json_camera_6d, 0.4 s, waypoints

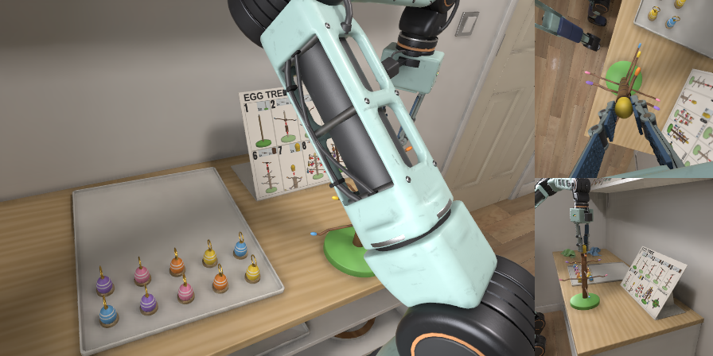R 240 -71 757, -7 82 57, -87 -33 36, 28. Base. Camera 1424, 7 -82 -57
{"arm": {"position": [0.240, -0.071, 0.757], "rotation": [-0.486, 0.472, -0.735, -0.871, -0.330, 0.364], "gripper": 0.028}, "base": [0.000, 0.000, 0.000]}

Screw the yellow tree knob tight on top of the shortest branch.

{"arm": {"position": [0.240, -0.071, 0.757], "rotation": [-0.382, 0.507, -0.773, -0.921, -0.274, 0.276], "gripper": 0.041}, "base": [0.000, 0.000, 0.000]}
